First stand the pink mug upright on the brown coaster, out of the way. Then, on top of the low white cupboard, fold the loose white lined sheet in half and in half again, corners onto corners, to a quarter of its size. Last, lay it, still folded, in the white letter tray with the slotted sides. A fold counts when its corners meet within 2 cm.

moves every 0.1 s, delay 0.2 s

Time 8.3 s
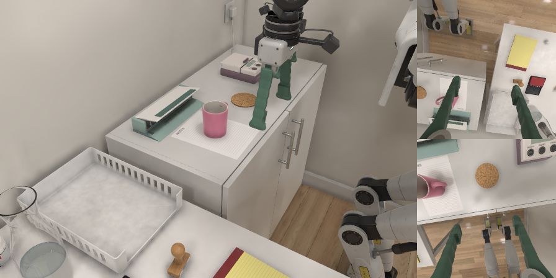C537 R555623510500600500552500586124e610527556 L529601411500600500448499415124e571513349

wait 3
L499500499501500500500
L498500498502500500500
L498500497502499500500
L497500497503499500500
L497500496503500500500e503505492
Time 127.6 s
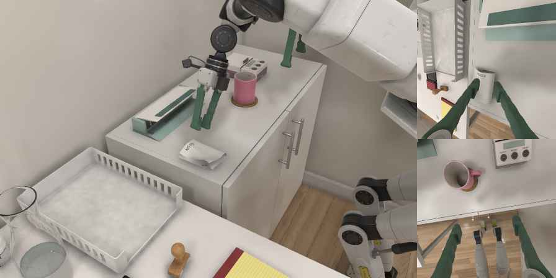C537 R566623530500600500552500586124e622523573 L489648464474590465553543573034e526542432

hold
hold
L506502485505498496490
L511503470511497493480
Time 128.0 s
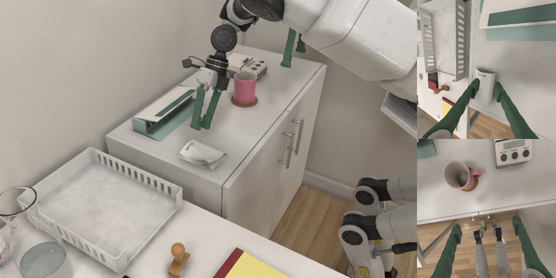C537 R566623529500600500552500586124e622523573 L489648464474590465553543573034e526542432

L513502463514496491500
L515502465514496490477
L515502467513496490500
L513503469512496491500
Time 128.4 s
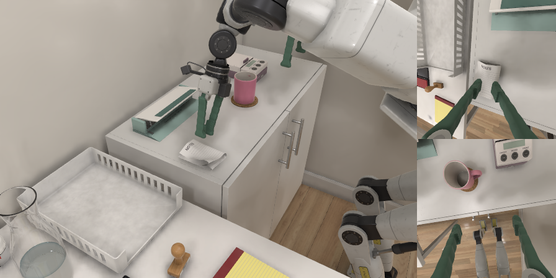C537 R566623529500600500552500586124e623523574 L494649452485597479553526581011e522542403

L509510479
L506517490503499498500e497518482
L503519497502500498500e495520491
L501519498502500498500
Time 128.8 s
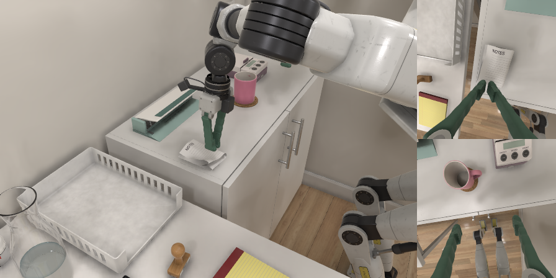C537 R566623529500600500552500586124e623523574 L499651442494600492551510585004e523546385

L499518498504500497500
L499517498506500496500
L500514498
L500511499
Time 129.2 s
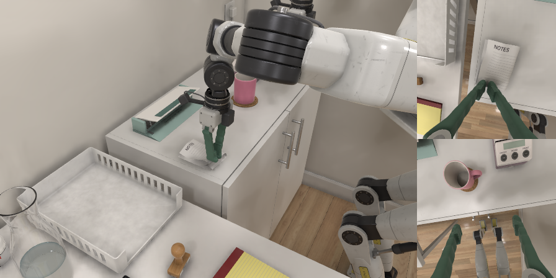C537 R566623529500600500552500586124e622523573 L500659441498600496551505586004e521553381

L500509500e498511496
L499508500501500500500e498513496
L500506499e499507497
Le500501500
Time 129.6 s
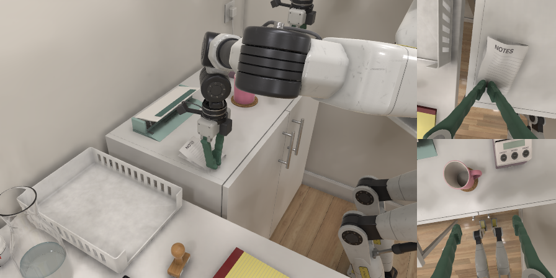C537 R566623529500600500552500586124e623523573 L499665440500600500551501586004e521558378

hold
L500502500
hold
hold
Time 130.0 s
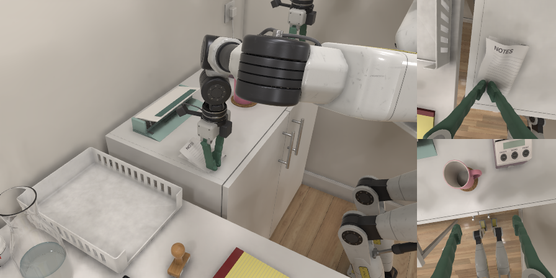C537 R566623529500600500552500586124e623523573 L499665440500600500552500586004e520560377

L500497500
L500493500499500500500
L500489501
L501487501498500501500
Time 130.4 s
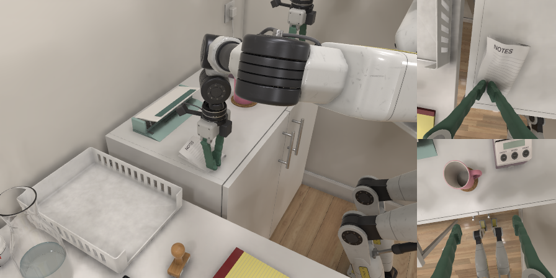C537 R566623529500600500552500586124e623523573 L499665440500600500552500586004e520559377

L501485501496500503500
L501484503494500504508
L502485509492500505500
L503487517489500506516
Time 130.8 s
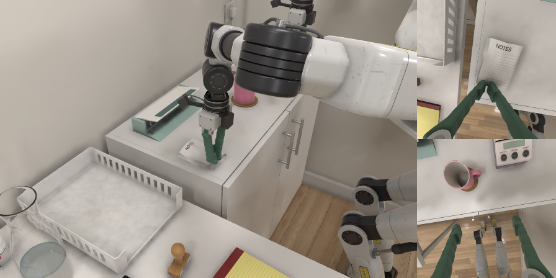C537 R566623529500600500552500586124e623523573 L500659441497600496551505586004e521556379

L503488522488500507500e500475559
L504488525488500507511e506472567
L504487526488500507500e512473569
L503489523488500507500e514481564
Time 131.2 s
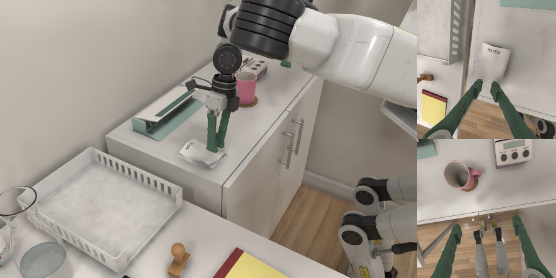C537 R566623529500600500552500586124e622522573 L501652450487597479550525583029e521545403

L501492515493500505500e510490539
hold
hold
L500500499500500500500
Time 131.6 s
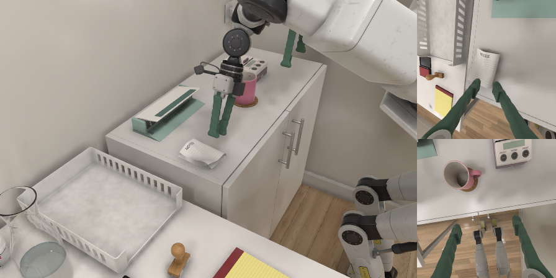C537 R566623530500600500552500586124e622523573 L502649457480593468548538579031e524540421

hold
L501501500499500501503
R500500500 L502505497494502504500e506497521
L503509495489503506500e512496538
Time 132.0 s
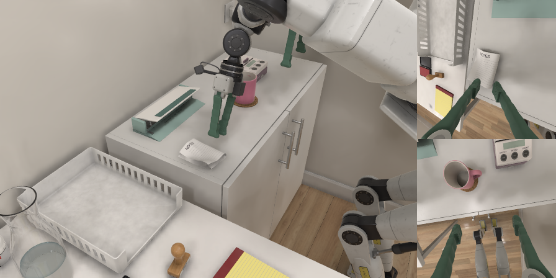C537 R566623529500600500552500586124e622523573 L502649456480592468547538579031e525540421

L503510497490502506500e510501535
L502512499494501504500
L500513499497501502500
L499514498498500502500
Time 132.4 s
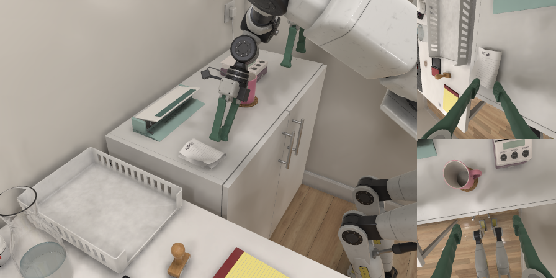C537 R566623530500600500552500586124e622523573 L503653455472586457546551572034e528539433

L499512499498500502500
L500510500497500502497
L500509500496500502500e504508517
L500508500497500502491e506503516
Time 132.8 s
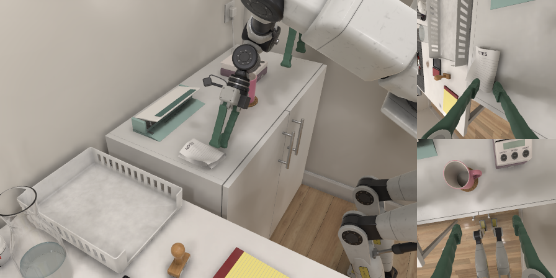C537 R566623529500600500552500586124e622523573 L503658454470583454545555570034e527544438

L500507501501500500500e502498503
L501505501505500497493e496496488
L500504501507500496500e492497479
L501504502507501495493
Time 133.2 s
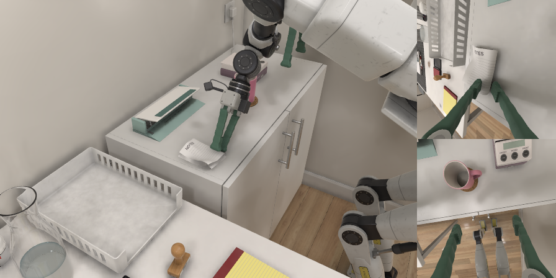C537 R566623529500600500552500586124e622523573 L503662455470583453545555570018e528545441

L501503502506501495500
L501503503506500496496
L502503502
L502503501
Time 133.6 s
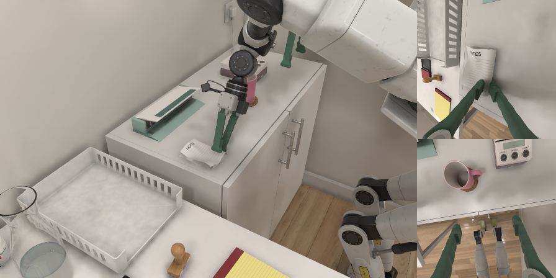C537 R566623529500600500552500586124e622523573 L503663456475588461549547574009e526545435

L502504502499500501500
L502504502498500501495
hold
L500505500499500500500
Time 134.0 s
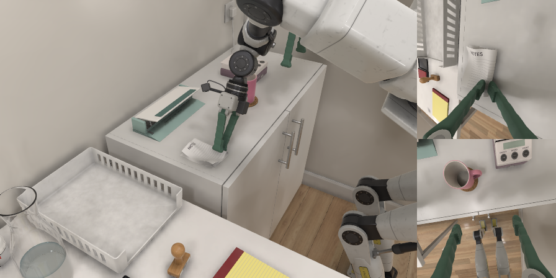C537 R566623529500600500552500586124e622523573 L504663456474589462548546575006e525545433

hold
hold
L499504498
hold
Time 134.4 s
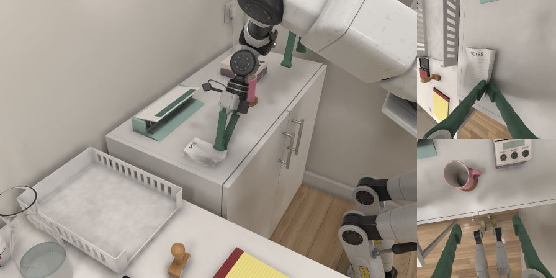C537 R567623529500600500552500586124e622523573 L504663457474588461548547574002e526545435

L500503499500500500510
L500501498500500500509
L499498498500500499519
L499494499
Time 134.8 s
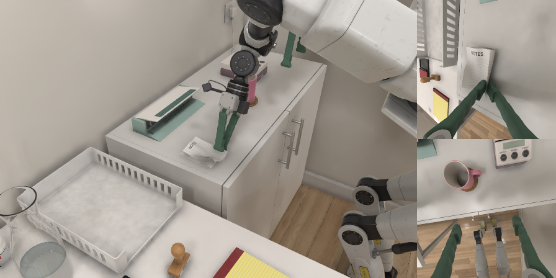C537 R566623529500600500552500586124e622523573 L504664457474588461548547574005e526545435

L500491500501499500520
L500488500
L500486500500500500500
L500484500500501499500
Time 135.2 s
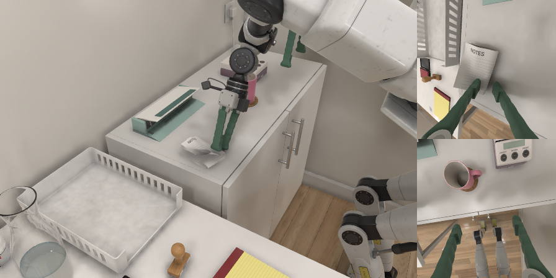C537 R566623529500600500552500586124e622523573 L504661456475589462548546575031e526544434

L500483500501500499503
L501483500502500499500
L500483500502500499500
L500489500
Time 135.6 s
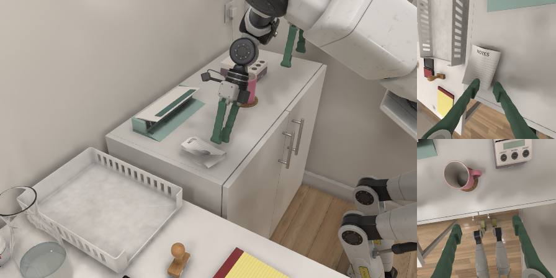C537 R566623529500600500552500586124e622523573 L504653456475590463549544575034e527538429

L500495500
Le502497502
hold
hold
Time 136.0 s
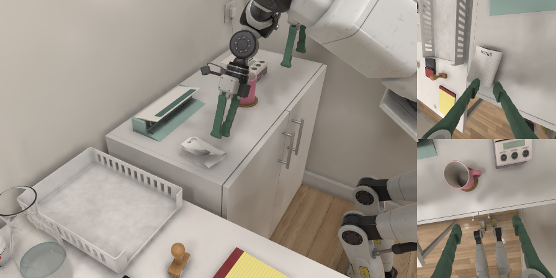C537 R566623529500600500552500586124e622523573 L504650456476590464549543576034e528536428

L497496490504504496489
L493492480508507494479
L492493477508507495500e493498445
L492497480504506496477e492508458
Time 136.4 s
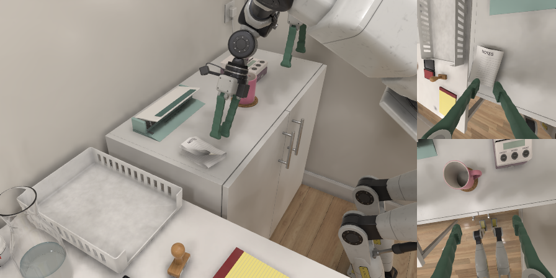C537 R566623530500600500552500586124e622523573 L503649454478592468553539575034e528535424

L492502487500503499500
L492506491498501502500
L493512493501500500500
L495516494505500496500
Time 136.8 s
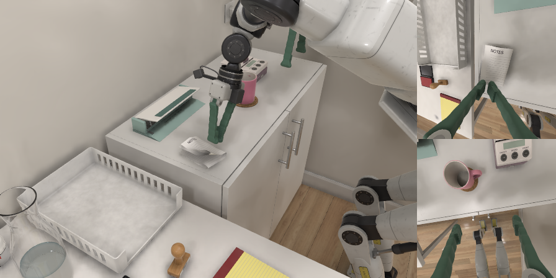C537 R566623529500600500552500586124e623523574 L500648446479594474560533573005e525536406

L496519494508500493500e491521470
L497520496509500492500e490528464
L497519497511500491500e492531460
L497518497512500491500e495531461
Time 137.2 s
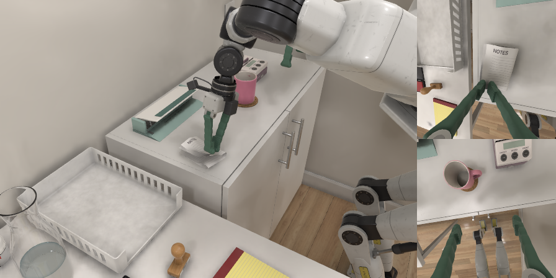C537 R566623529500600500552500586124e622523573 L498655444485597482562523575005e522542399

L498516497510500493500e498523471
L499514498507500495500e500514482
L499511499504500497500
L499509500503500498500
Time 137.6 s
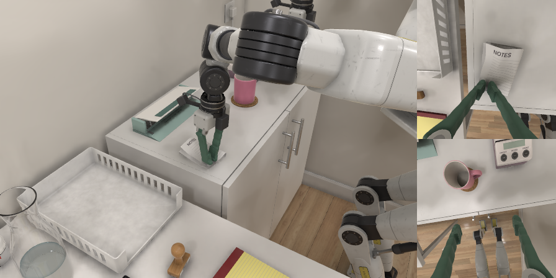C537 R566623529500600500552500586124e623523574 L496663442497600497563505577005e520554384

L500504500
L501498500e501496501
L501492501499500500500
L501485502498500501500
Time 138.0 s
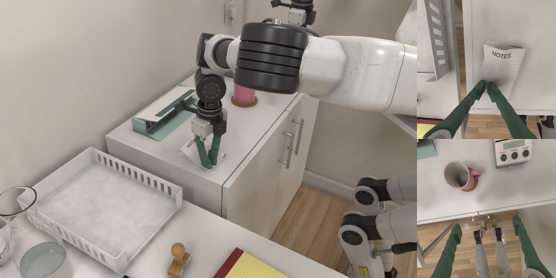C537 R566623529500600500552500586124e623523573 L496665442499600500563500577005e520557381

L501482501494500505500
L502481502490500508500
L503478504489500509500
L505476506490500509508
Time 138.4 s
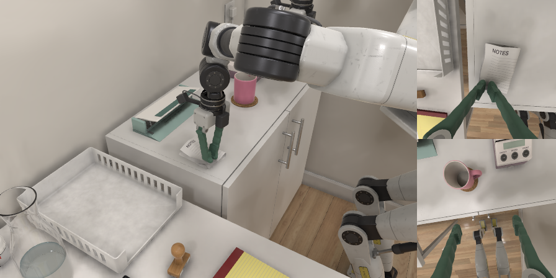C537 R566623529500600500552500586124e622523573 L497658443493599492563511577005e521550386

L505478510491500507500
L507483515492500505520
L508488520494500505500e505486539
L507492521495500504500
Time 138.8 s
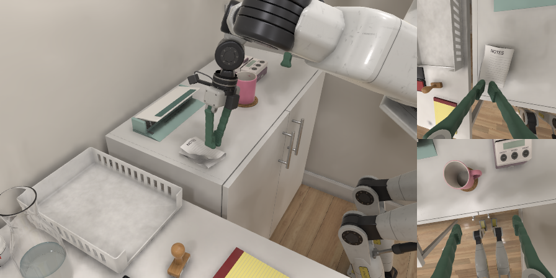C537 R566623529500600500552500586124e622523573 L499650446483597480561526575013e522544396

L505496513
hold
L500501500500500500500
hold
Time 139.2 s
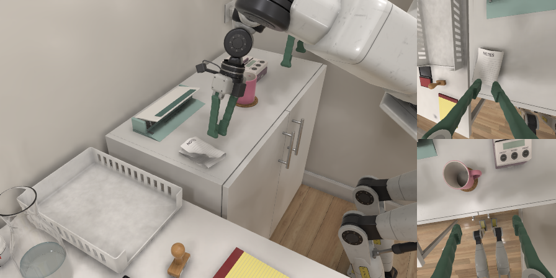C537 R566623530500600500552500586124e622523573 L501646453479594475560533573025e523540410

L500501499500500500509
L500503494502500498500
L500507489504501496513
L500511487504501497500
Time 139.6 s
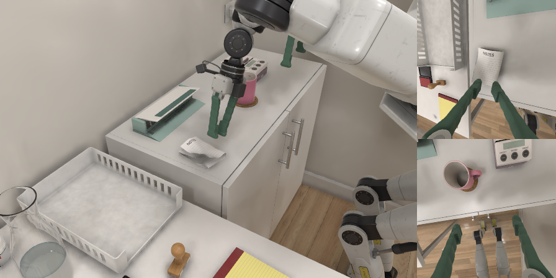C537 R566623529500600500552500586124e622523573 L501647453479595475560533573025e523540410

L500515490503500498500
L499517495500500500500
L498519497
L498518498504500496500
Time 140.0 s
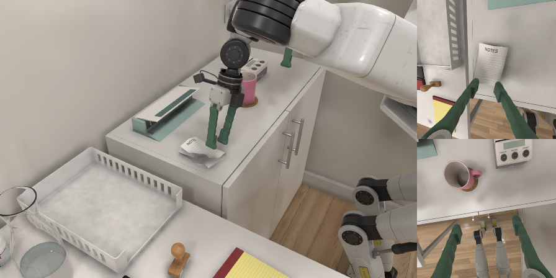C537 R566623529500600500552500586124e622523574 L501652448483596480561527574038e521543401

L497516496510500491503
L496514494513500490500
L495513494512500491500
L496511496508500494500
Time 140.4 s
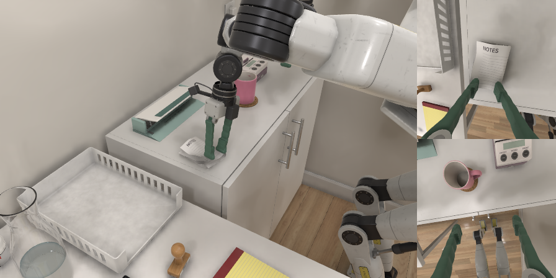C537 R566623529500600500552500586124e622523573 L500660446490599487563516576038e520549396

L497511497505500496497
L498510498504500497500e499514487
L498507497504500497490e500512487
L498503496504500497500e501510488
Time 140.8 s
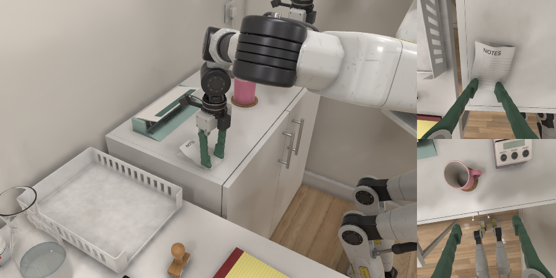C537 R566623529500600500552500586124e622523573 L499664445499600499564501577039e520555384

L498503496503500497497e501507491
L498505498499500500500
L499506499496500503500
L500507499496500503500
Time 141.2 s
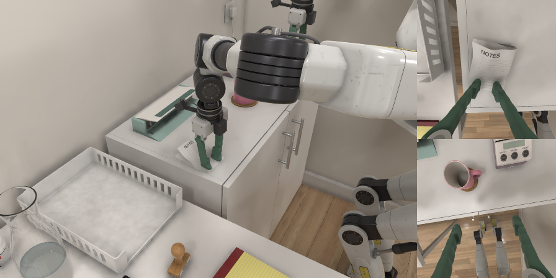C537 R567623529500600500552500586124e622523574 L498665444502600504564496577028e520559379

hold
hold
hold
L500506499498500500506
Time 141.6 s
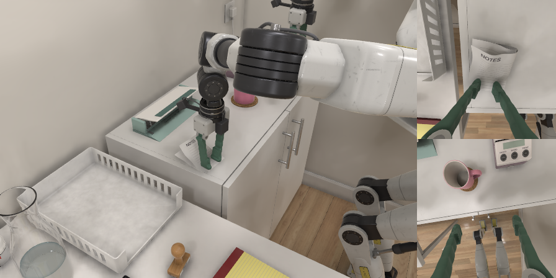C537 R567623529500600500552500586124e622523573 L498665444499600501564499577029e520559380

L499504498496500502500
L499502497494500504507
L499502497
L499503498499500500500
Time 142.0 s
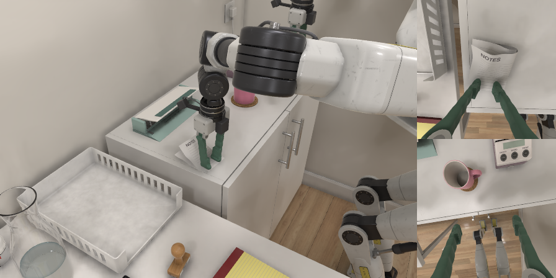C537 R567623529500600500552500586124e622523573 L497665443498600499564502577031e519558381

L499504498504500496500
L500504498507500494495
L499503498507500494500
L499502498505500495500
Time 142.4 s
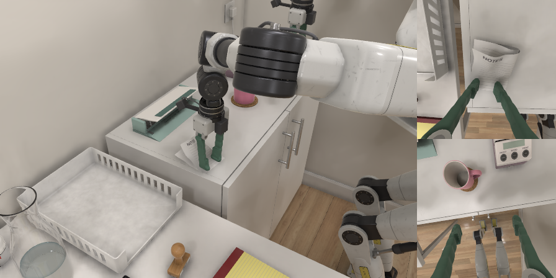C537 R567623529500600500552500586124e622523574 L497665443501600503564497577035e520559378

L499505499499500500500
L500507500493500505496
L501508501494500504500
L502507502497500501494
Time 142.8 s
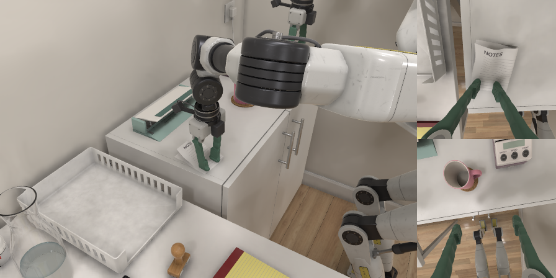C537 R567623529500600500552500586124e622523574 L496665442502600504564495577028e520560376

L502507501499500500500
L502506500499500500495
L502506501
L502506501499500500494
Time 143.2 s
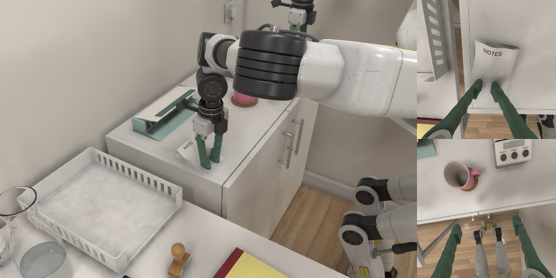C537 R567623529500600500552500586124e622523573 L497665443499600500564500577020e519559380

L502506501
L502506500
hold
L501506500
